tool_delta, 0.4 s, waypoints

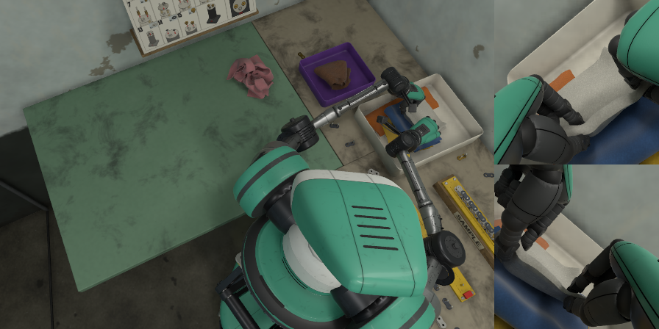R 596 1176 622, 37 89 26, 73 -45 51, 0, tips 15 40 125, 17 54 126, 6 45 63, -10 43 56, -22 42 51. L 558 1178 705, 5 100 -7, -95 2 -32, 0, tips 15 -38 125, 18 -53 126, 6 -45 63, -10 -43 56, -22 -42 51. Base. Camera 2042, 0 92 39, 100 0 0

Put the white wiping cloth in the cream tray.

R501496502498500501500t501513496i501486495m500500500r501500500l500500500 L500503503t501487496i501514495m500500500r500500500l500500500 B500500500
